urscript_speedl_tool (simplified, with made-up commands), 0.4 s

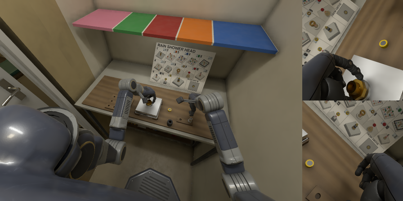R 216 546 363, 1 100 0, 14 0 99, 32, tips 16 14 108, 16 79 109, 6 44 74, -10 40 66, -21 39 60. L -13 607 455, 0 100 0, -79 0 -61, 10, tips -3 -29 124, 33 -62 125, 7 -44 74, -10 -41 66, -21 -40 59. Camera 689, 0 79 61, 100 0 0

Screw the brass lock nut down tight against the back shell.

right: speedl(in_tool([0.000, 0.000, 0.000, 0.00, 0.00, 0.00]), a=5)
right: rq_move(170)
right: set_thumb([0.000, 0.000, 0.000])
right: set_index([0.000, 0.000, 0.000])
right: set_middle([0.000, 0.000, 0.000])
right: set_ring([0.000, 0.000, 0.000])
right: set_little([0.000, 0.000, 0.000])
left: speedl(in_tool([0.000, 0.000, 0.001, 0.00, 0.00, 0.00]), a=5)
left: rq_move(186)
left: set_thumb([0.029, 0.025, 0.000])
left: set_index([-0.028, -0.023, 0.000])
left: set_middle([0.000, 0.000, 0.000])
left: set_ring([0.000, 0.000, 0.000])
left: set_little([0.000, 0.000, 0.000])
